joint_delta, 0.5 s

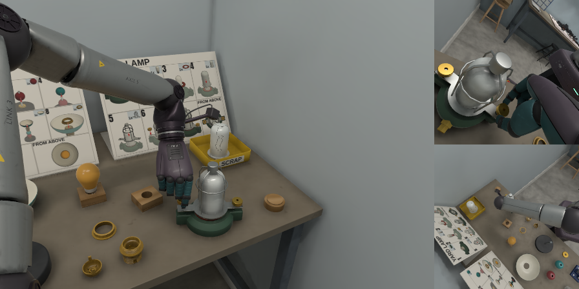R joints -47 55 -51 85 15 85 131, 486 48 74, 0 0 -100, -72 -69 0, 11, tips 16 29 124, 16 65 125, 6 45 63, -10 43 56, -22 42 51. Torso joints 587. Camera 6 -278 558, 77 39 -50, 48 -87 6

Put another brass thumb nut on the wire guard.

R502506503500503495501489t501509498i501491498m500500500r500499500l501499500
